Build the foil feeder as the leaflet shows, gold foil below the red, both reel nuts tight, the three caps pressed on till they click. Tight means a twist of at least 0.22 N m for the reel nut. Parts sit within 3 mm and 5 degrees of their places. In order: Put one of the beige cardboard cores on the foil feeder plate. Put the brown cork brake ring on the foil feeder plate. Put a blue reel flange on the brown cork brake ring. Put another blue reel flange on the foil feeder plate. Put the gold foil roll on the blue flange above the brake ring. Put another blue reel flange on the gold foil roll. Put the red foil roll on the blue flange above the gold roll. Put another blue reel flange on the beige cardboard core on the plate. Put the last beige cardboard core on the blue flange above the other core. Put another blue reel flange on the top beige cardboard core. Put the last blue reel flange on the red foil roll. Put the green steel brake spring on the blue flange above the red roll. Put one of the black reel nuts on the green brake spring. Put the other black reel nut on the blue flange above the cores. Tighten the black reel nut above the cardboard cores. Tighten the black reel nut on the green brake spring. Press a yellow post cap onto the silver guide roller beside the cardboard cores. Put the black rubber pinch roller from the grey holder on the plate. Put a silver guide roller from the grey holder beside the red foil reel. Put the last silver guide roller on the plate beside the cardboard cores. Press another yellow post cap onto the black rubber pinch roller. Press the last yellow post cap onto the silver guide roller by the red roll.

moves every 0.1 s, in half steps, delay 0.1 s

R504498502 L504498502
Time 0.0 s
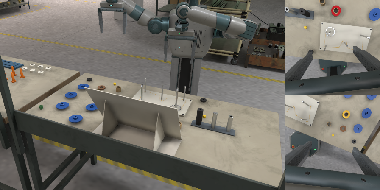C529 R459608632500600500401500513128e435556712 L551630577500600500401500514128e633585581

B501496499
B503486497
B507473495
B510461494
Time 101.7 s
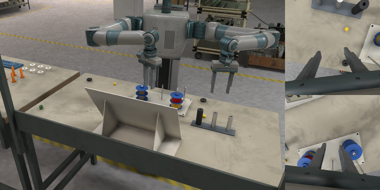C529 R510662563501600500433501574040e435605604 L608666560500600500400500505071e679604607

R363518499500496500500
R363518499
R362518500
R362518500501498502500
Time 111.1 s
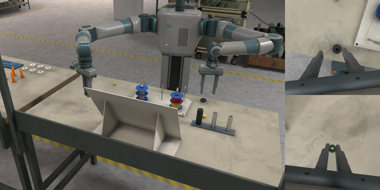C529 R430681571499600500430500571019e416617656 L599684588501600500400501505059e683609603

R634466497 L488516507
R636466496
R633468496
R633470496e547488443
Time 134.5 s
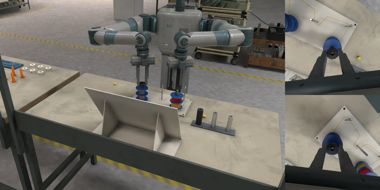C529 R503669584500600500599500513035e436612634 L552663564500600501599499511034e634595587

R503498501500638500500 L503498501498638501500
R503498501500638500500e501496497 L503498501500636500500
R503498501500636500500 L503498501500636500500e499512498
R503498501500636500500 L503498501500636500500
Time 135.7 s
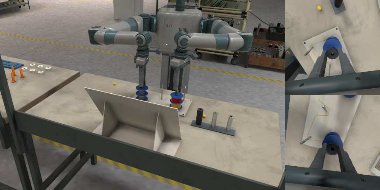C529 R504669584500600500477500403035e436611634 L552663564500600499431500427034e634601586

L503498501500638500500
L503498501500636500500
L503498501500636500500
L503498501500636500500
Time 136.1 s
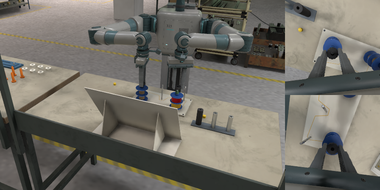C529 R504669584500600500477500403035e436612634 L552663564500600500400500500034e634602586

L503498501500630500500
L503498501500592500500
hold
hold
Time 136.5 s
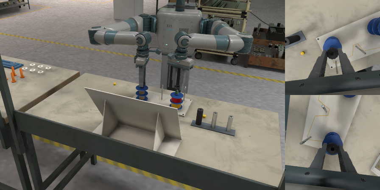C529 R504669584500600500477500403035e436612634 L552663564499600500422499563034e634604586

L503498501500504500500
hold
hold
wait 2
R501498502500500500514
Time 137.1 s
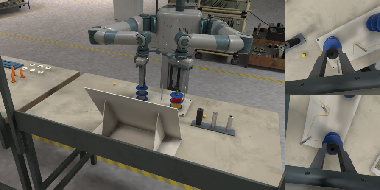C529 R504669584500600500477500403035e436612634 L552663564499600500425499566034e634604586

R501498502500500500512
hold
hold
R503498501498492501500
R503498501498454501500
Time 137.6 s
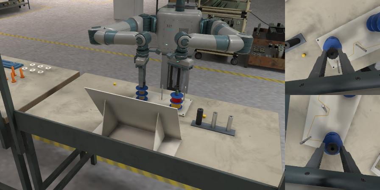C529 R503669584500600500477500403047e436612634 L552663564499600500425499566034e634604586

R504498502500412500500
R502498503500380500500
R501498502500368500500
R501498502500364500500
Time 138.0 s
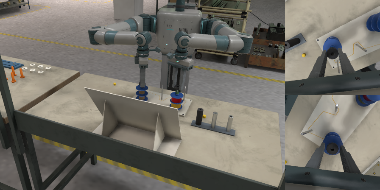C529 R504669584500600500518500402047e436612634 L552663564499600500425499566034e634604586

R501498502500364500500
R503498501500364500500e501496497
R503498501500364500500 L503498501500500500514
R501498502500364500500 L503498501500500500513
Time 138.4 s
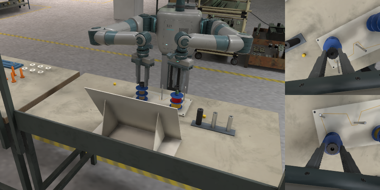C529 R504669584500600500583500445047e436612634 L552663564499600500425499566034e634604586

R501498502500362500500 L502498503500492500500
R502498503499362498500 L502498503500454500500e497494499
R502498503499364498500 L502498503500410500500
R501498502500364500500 L501498502500380500500
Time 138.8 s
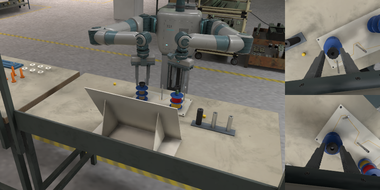C529 R504669584500600500597500523047e436612634 L552663564499600500420499560047e635604586

R501498502500364500500 L501500502500368500500
R501498502500364500500 L501498502500364500500
R501498502500364500500 L501498502500364500500
R501498502500364500500 L502498503500364500500e496492500
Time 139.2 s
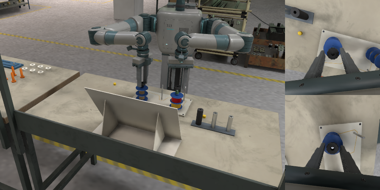C529 R504669584500600500551500586047e436612634 L552663564500600500400500490047e634603586

R502498503500362500500 L502498503500364500500
R502498503500362500500 L501498502500364500500
R501498502500362500500 L501496502500364500500
R501498502500364500500 L501498502500362500500
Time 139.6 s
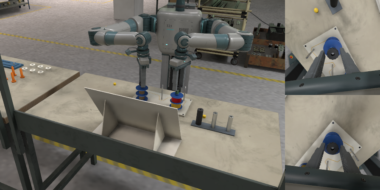C529 R504669584500600500472500596047e436613634 L552663564500600500439500421047e634601586

R501498502500364500500 L501498502500362500500e498492501
R501498502500364500500 L501498502500364500500
R501498502500364500500e502494496 L502498503500364500500
R501498502500364500500 L502498503500364500500e498490501
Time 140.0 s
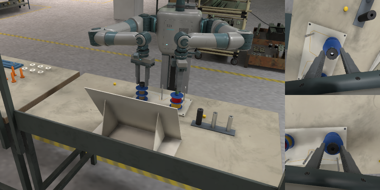C529 R504669584500600500411500546047e436614634 L552663564501600500515500401047e634599586

R501496502500370500500 L501498502500364500500
R501496502500408500500 L501496502498364501500
R502500503500452500480 L500498504500364500500
L502498503500362500500
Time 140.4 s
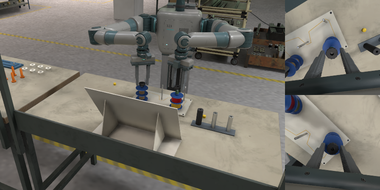C529 R504669584500600501404500474047e436612634 L552663564500600500582500443047e634597587

R501498502498504501500 L501498502500362500500
R501498502498544501500 L501498502500364500500
R501498502500588500500 L501498502500364500500
R502498503500620500500 L501498502500364500500e494486501
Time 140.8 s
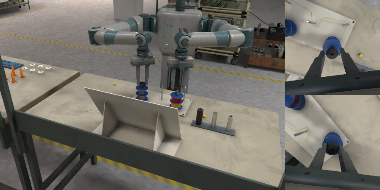C529 R503669584500600500403500474035e436612634 L552663564500600501598500521047e634596587

R502498503500632500500 L501498502500364500500
R502498503500634500500 L501498502500364500500
R504498502500636500490 L502496503500370500500
R504498502500636500500 L502498503500408500500
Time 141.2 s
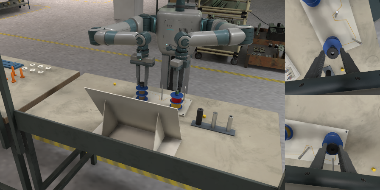C529 R503669584500600500411500545035e436612634 L552663564500600500553500585047e634593587

R504498502500638500500 L502498503500452500480
R504498502500638500500
R504498502500636500500 L503498501500504500500
R504498502500636500500 L503498501500544500500
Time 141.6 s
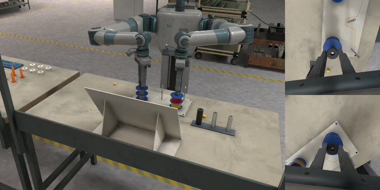C529 R503669584500600500472500596034e436613634 L552663564500600500515500599035e634592588

R504498502500636500500 L503498501500588500500
R504498502500638500500 L503498501500620500500
R504498502500636500500e502496499 L503498501500632500490e493516497
R503498501500636500500 L503498501500634500500
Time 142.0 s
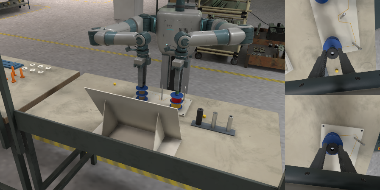C529 R503669584500600500550500587034e435613634 L552663564500600500553500585035e634593587

R503498501500636500500 L503498501500636500500
R503498501500638500500 L503498501500636500500
R503498501500638500500 L503498501500636500500
R503498501500638500500 L503498501500636500500
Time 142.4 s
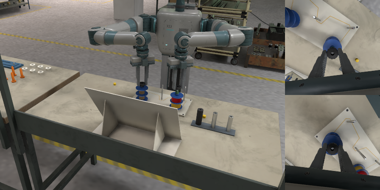C529 R503669585500600500597500523034e435613634 L552663564500600501598500521034e634596587

R503498501500636500500 L503498501500638500500
R503498501501636502500 L503498501500638500500e495506499
R503498501501636502500 L503498501500638500500
R503498501501638502500 L503498501498636501500
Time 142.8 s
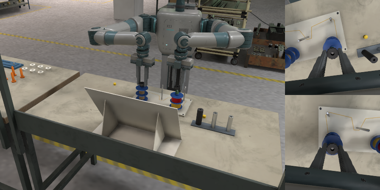C529 R504669585500600500584499445034e435613634 L552663564500600501582500443034e634598587

R503498501501638502500 L503498501498636501500
R501498502501636502500e502494496 L503498501500636500500
R501498502500628500500 L503498501500636500500
R501498502500592500500 L503498501500636500500
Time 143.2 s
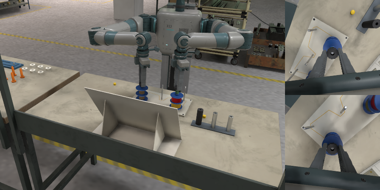C529 R504669584500600500518500402034e436613634 L552663564500600500515500401034e634599586

L503498501500638500500
L504498500500638500500
L504498500500636500500e502508499
L504498500500636500500
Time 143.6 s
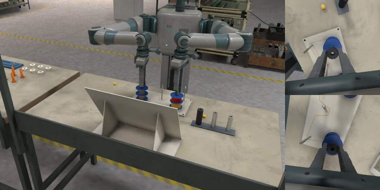C529 R504669584500600500478500402034e435612634 L552663564500600500439500421034e634601586

L503498501500636500500
L503498501498636501500
L503498501498636501500
L503498501498638501500
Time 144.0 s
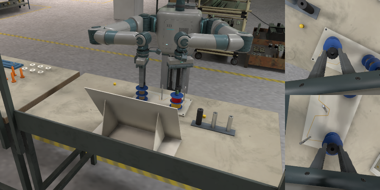C529 R504669584500600500478500402034e435611634 L552663564500600500401500490034e634603586

L503498501500630500500
L503498501500592500500
L503498501500548500500
hold
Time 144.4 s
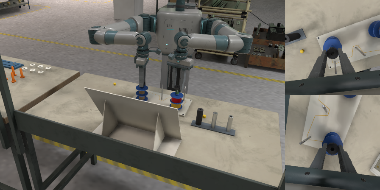C529 R504669584500600500478500402034e435611634 L552663564500600500420500560034e634604586

hold
hold
hold
R501498502500502500514
R501498502500502500513
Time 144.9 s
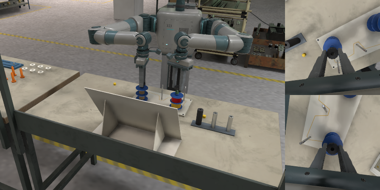C529 R504669584500600500478500402034e435611634 L552663564500600500425500566034e634604586

hold
hold
R503498501500474500500
R503498501501432502500
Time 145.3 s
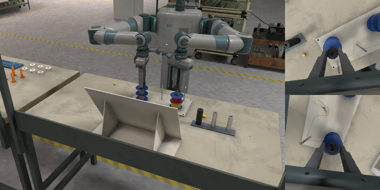C529 R503669584500600500477500403047e435611634 L552663564500600500425500566034e634604586

R501498502501394502500
R502498503500374500500
R502498503500366500500
R503498501500364500500
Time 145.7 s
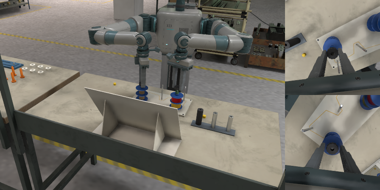C529 R503669584500600500528500404047e436612634 L552663564500600500425500566034e634604586

R503498501500364500500
R503498501500364500500
R502498503500362500500 L503498501500500500514
R502498503500362500500 L503498501500500500512
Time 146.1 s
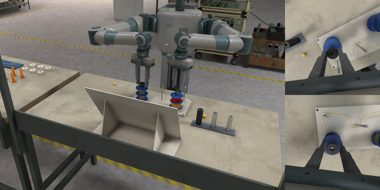C529 R504669584500600500589500454047e436613634 L552663564500600500425500566034e634604586

R501498502500364500500 L503498501500474500500
R501498502500364500500 L501498502500432500500
R501498502500364500500 L501498502500394500500e498490501
R501498502500364500500e498500501 L502498503498372501500
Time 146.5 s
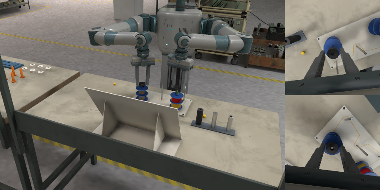C529 R504669584500600500595500533047e436613634 L552663564500600500416500554046e634604586

R501498502500364500500 L502498503498366501500
R501496502500364500500 L502498503500364500500
R502498503500364500500 L501498502501364502500
R501498502500364500500 L501498502501364502500
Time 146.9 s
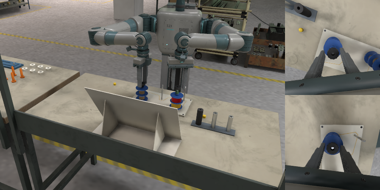C529 R504669584500600500542500591047e436613634 L552663564500600499402500480046e634602586

R501498502500364500500 L501498502500364500500
R501498502500364500500 L501498502500364500500
R502498503500362500500 L501498502500364500500
R501498502500362500500e502496496 L502498503500362500500
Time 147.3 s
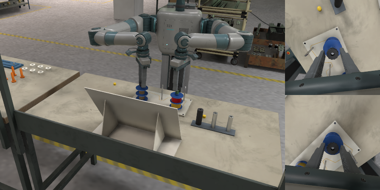C529 R504669584500600500463500593047e436614634 L552663564500600500447500415046e634601586

R501498502500364500500 L502498503500362500500e496490500
R501498502500364500500 L502498503500364500500
R501496502500364500500 L501496502500364500500
R502500503501364502500 L499500503500364500500
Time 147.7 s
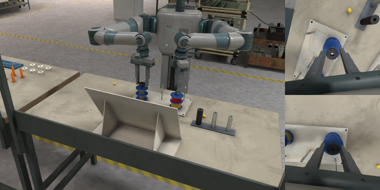C529 R504669584500600500407500537047e435612634 L552663564501600500525500403046e634599586

R501498502500388500500 L501500502500364500500
R501498502500430500500 L501498502500364500500
R501498502500470500480 L501498502500364500500
L502496503500364500500
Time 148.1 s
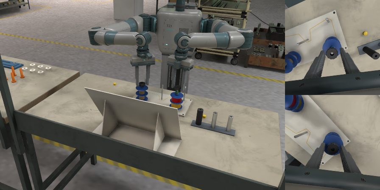C529 R504669584500600501404500471047e436613634 L552663564500600501587500451046e634598587

R501498502498522501500 L502498503500364500500e497484502
R502498503500568500500 L502498503500364500500
R502498503500606500500 L501498502499362498500
R502498503500628500500 L501498502500362500500
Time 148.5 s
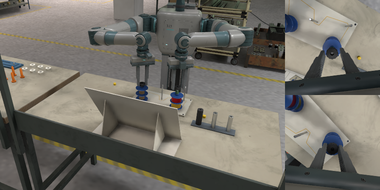C529 R503669584500600500402500481035e436613634 L552663564500600501595500530046e635595587

R502498503500634500490 L501498502500364500500
R504498502500636500500 L501496502500364500500
R504498502500636500500 L501496502500388500500
R504498502500636500500 L501498502500430500500
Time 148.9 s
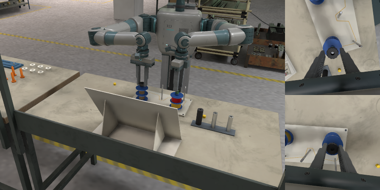C529 R503669584500600500416500555035e435613634 L552663564500600500544500590046e635593587

R504498502500636500500 L502498503500470500480
R504498502500638500500e502496496
R504498502500638500500 L503498501500524500500
R504498502500638500500 L503498501500568500500e496508498
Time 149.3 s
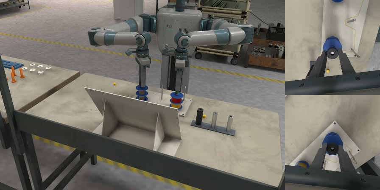C529 R503669584500600500482500598035e435613634 L552663564500600500515500599034e634592588

R504498502500636500500 L503498501500606500500
R504498502500636500500 L503498501500626500490
R503498501500636500500 L503498501500634500500
R503498501500636500500 L503498501500636500500
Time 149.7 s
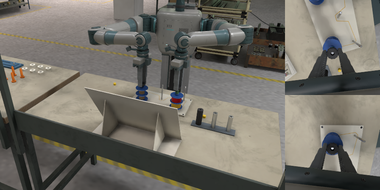C529 R503669584500600500559500581035e435612634 L552663564500600500561500579034e634594587

R503498501500636500500 L503498501500636500500
R503498501500638500500 L503498501500636500500
R503498501500638500500 L503498501500638500500
R503498501500638500500 L503498501500638500500
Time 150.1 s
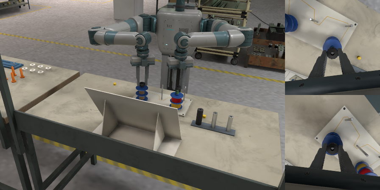C529 R503669585500600500599500513035e436612634 L552663564500600500599500511034e634596587

R503498501500636500500 L503498501500636500500
R503498501500636500500 L503498501500636500500
R503498501500636500500 L503498501500636500500e497506499
R503498501500638500500 L503498501500638500500
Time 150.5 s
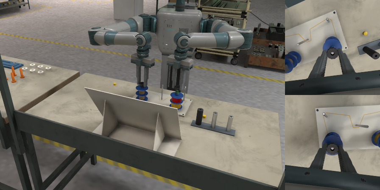C529 R503669584500600500578500437035e436613634 L552663564501600500576500435034e634599586

R503498501500638500500 L503498501500638500500
R501498502500636500500e500498500 L503498501500636500500
R501498502500612500500 L503498501500636500500
R501498502500570500500 L503498501500636500500
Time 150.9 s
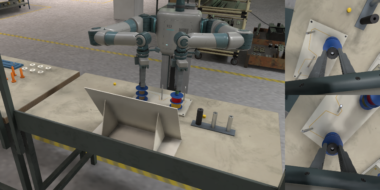C529 R504669584500600500507500400035e436613634 L552663564501600500505500400034e634600586

L503498501500636500500
L503498501500636500500
L504498500500638500500
L503498501500638500500
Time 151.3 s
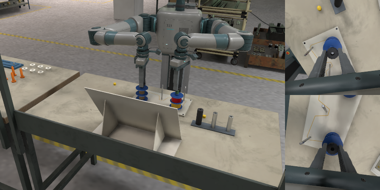C529 R504669584500600500477500403035e436613634 L552663564500600499431500428034e634601586

L503498501500636500500
L503498501500636500500
L503498501500636500500
L503498501500636500500
